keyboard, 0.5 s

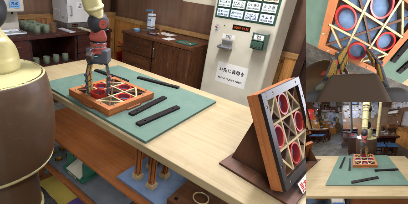R -199 434 1028, 0 100 0, 98 0 -18, 67. Base. Camera 507, 4 42 91, 100 -8 0

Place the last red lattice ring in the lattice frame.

> f9 x8
